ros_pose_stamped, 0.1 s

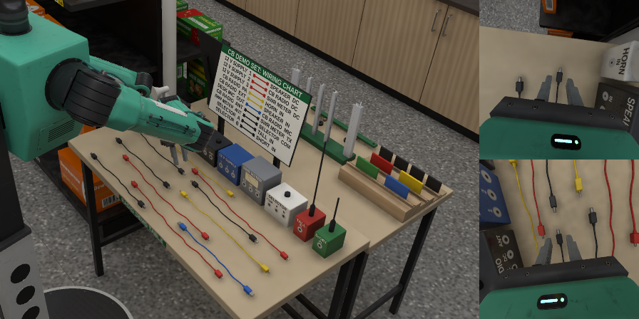R 576 -75 62, -9 -33 -94, -97 25 0, 30. L 651 240 61, 9 33 -94, 96 -27 0, 30. Base. Camera -649 -1194 1335, 65 46 -60, 61 -79 7
right_pose: {position: {x: 0.5756, y: -0.0754, z: 0.0617}, orientation: {x: 0.603, y: -0.778, z: 0.106, w: 0.137}}
right_gripper: {position: 0.0298}
left_pose: {position: {x: 0.6514, y: 0.2402, z: 0.0612}, orientation: {x: -0.786, y: -0.594, z: -0.138, w: 0.106}}
left_gripper: {position: 0.0302}
base: {forward: 0.0000, left: 0.0000, turn_left: 0.000}

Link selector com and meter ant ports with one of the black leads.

right_pose: {position: {x: 0.5764, y: -0.0739, z: 0.0498}, orientation: {x: 0.603, y: -0.778, z: 0.106, w: 0.138}}
right_gripper: {position: 0.0258}
left_pose: {position: {x: 0.6522, y: 0.2415, z: 0.0490}, orientation: {x: -0.778, y: -0.604, z: -0.136, w: 0.108}}
left_gripper: {position: 0.0262}
base: {forward: 0.0001, left: 0.0000, turn_left: 0.000}
